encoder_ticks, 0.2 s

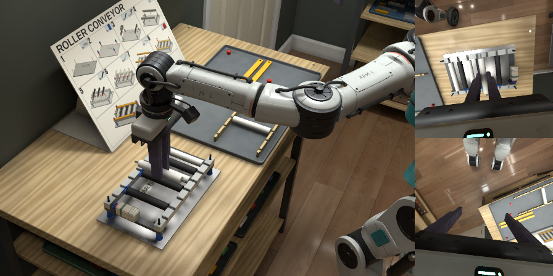R joints 116 4 -91 74 115 -98 72, 439 33 1103, 0 0 -100, 0 100 0, 128. L joints 103 100 -98 62 87 -93 -7, 240 746 920, 1 -2 -100, -53 85 -2, 17. Torso joints 354. Base. Camera -530 1118 1732, 65 -41 -64, -51 -86 4
3365,2094,1015,2895,3352,937,2866,128,3214,3189,928,2751,3042,991,1974,17,354,0,0,2048

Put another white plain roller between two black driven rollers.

3365,2094,1014,2894,3352,937,2866,128,3207,3171,930,2698,3036,1001,1938,0,354,0,0,2048
